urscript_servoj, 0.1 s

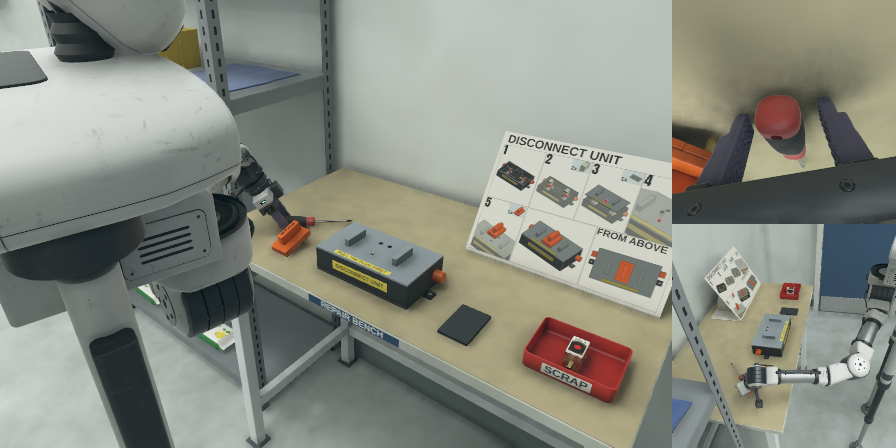R joints -94 68 65 67 -87 -87 61, 623 519 16, 46 -23 -86, 46 89 1, 56. Torso joints 638. Base. Camera 100 -541 649, 47 74 -48, 83 -55 -3
servoj([-1.6429, 1.1889, 1.1403, 1.1710, -1.5130, -1.5177, 1.0565])
rq_move(126)
set_torso([0.638])
set_base([0.000, 0.000, 0.0000])

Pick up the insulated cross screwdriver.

servoj([-1.6397, 1.1894, 1.1423, 1.1646, -1.5121, -1.5191, 1.0570])
rq_move(125)
set_base([0.000, 0.000, -0.0001])
